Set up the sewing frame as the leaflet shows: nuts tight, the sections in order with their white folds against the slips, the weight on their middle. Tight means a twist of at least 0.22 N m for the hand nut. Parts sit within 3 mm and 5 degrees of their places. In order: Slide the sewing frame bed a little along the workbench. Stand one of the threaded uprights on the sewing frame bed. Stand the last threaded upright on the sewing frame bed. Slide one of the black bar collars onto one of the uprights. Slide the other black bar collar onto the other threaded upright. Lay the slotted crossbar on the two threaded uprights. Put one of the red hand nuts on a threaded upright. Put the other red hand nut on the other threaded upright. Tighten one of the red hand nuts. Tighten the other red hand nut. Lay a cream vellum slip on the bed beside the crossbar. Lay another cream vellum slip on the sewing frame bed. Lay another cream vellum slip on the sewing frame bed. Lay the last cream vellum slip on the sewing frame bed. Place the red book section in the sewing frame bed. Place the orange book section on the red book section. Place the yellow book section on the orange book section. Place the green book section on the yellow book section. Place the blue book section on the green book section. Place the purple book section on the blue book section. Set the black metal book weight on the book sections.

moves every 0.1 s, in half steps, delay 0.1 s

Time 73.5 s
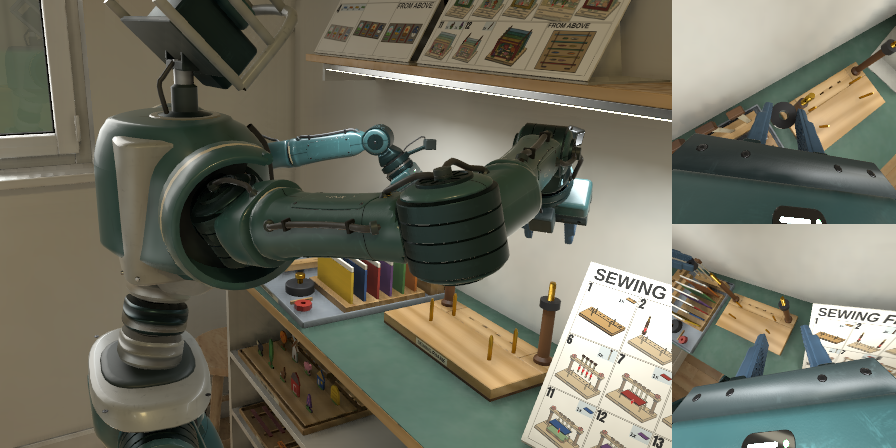C517 R582574480532571563589499455047e526541381 L559601586562576483474500403032e453575611

L529510452
L512518477
L503514492
hold
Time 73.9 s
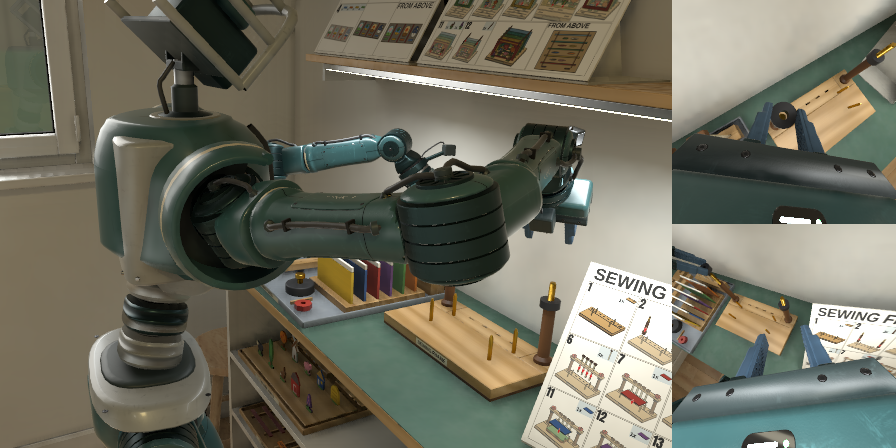C517 R582574480532571563589499455047e526541381 L566602575563576483473501404032e462577607

hold
hold
L500502500
L500504500499500502500
L500506500
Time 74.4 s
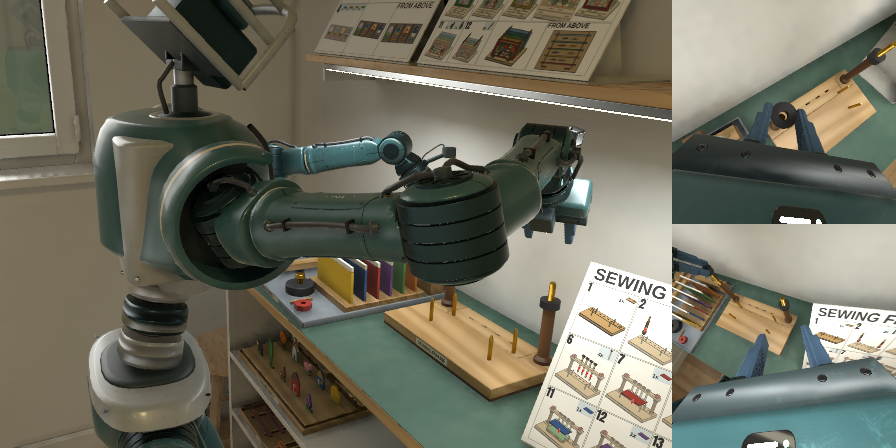C517 R582574480532571563589499455047e526541381 L566603575563576483473501404032e462577607

L501510498
L500516500
L500520500
L500530500
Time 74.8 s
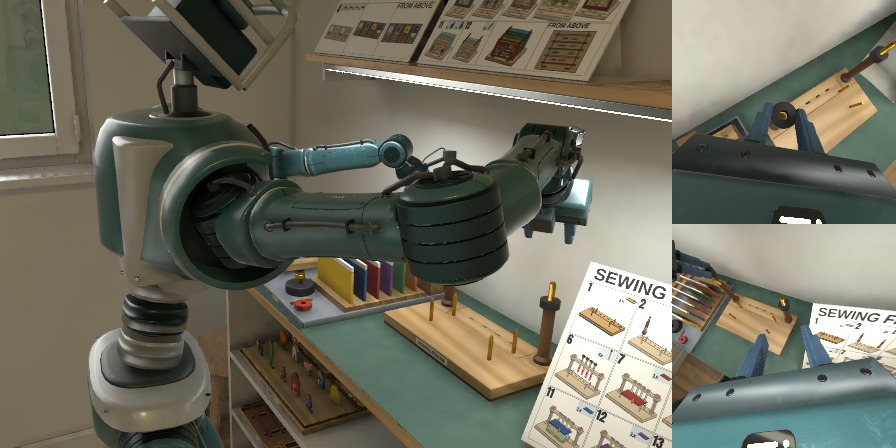C517 R582574480532571563589499455047e526541381 L567606575562576483473500404032e462578607

L498540499
L500542500
L500538500
L500528500
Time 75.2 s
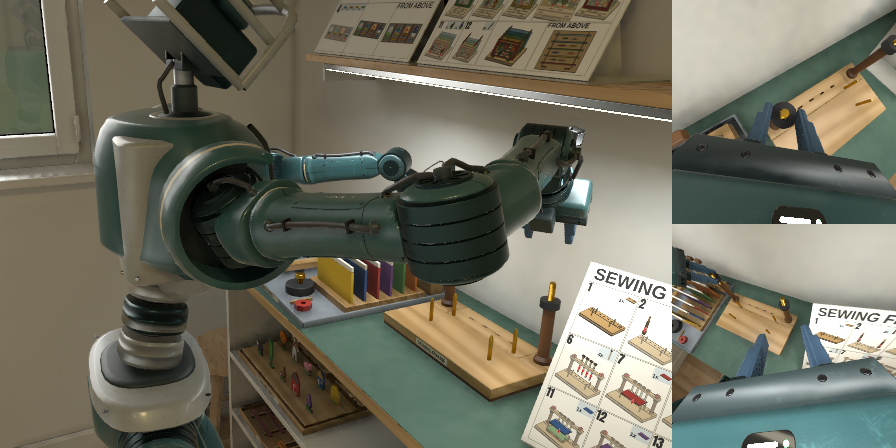C517 R582574480532571563589499455047e526541381 L566613575562576483473500404032e461581606

L500516500
L500506500
hold
hold
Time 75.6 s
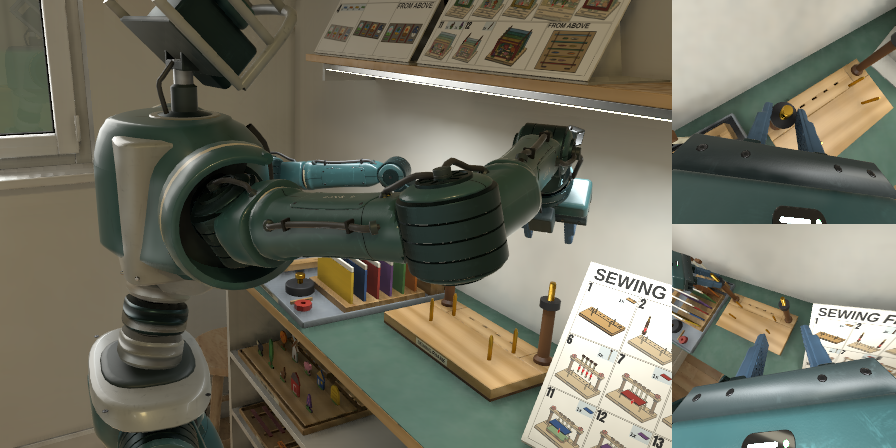C517 R582574480532571563589499455047e526541381 L567617575562576483473500404032e461583606

L500504500500500500518
hold
hold
hold
L500496500
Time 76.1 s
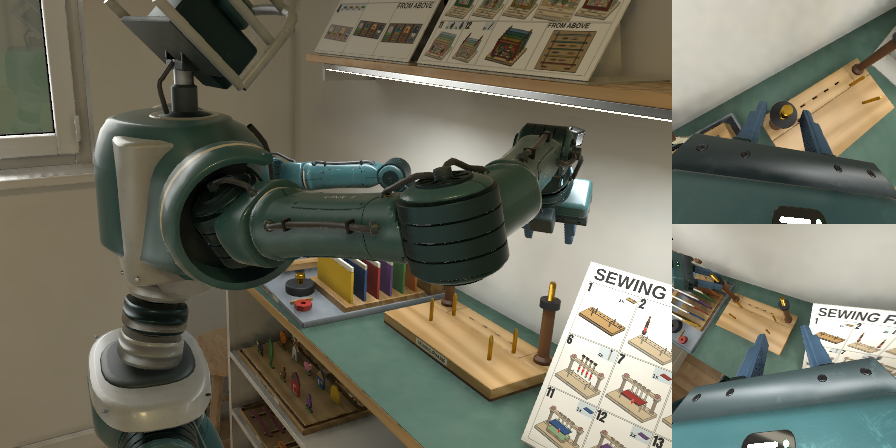C517 R582574480532571563589499455047e526541381 L567618575562576483473500404050e460583606

L500492500
L500486500
L500482500
L499482502500500500496
